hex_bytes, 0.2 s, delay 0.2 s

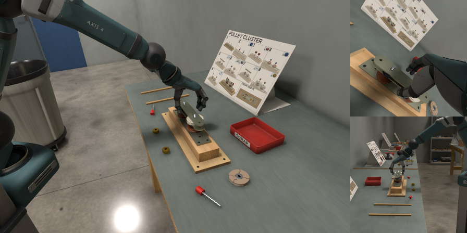R 25 387 700, 0 100 1, 95 0 33, 56, tips 15 11 125, 21 82 126, 4 82 125. Base. Camera 505, -3 51 86, 100 7 0

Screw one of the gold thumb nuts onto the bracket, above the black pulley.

87B7567698207F17C169B800800800800800800800800800800800800
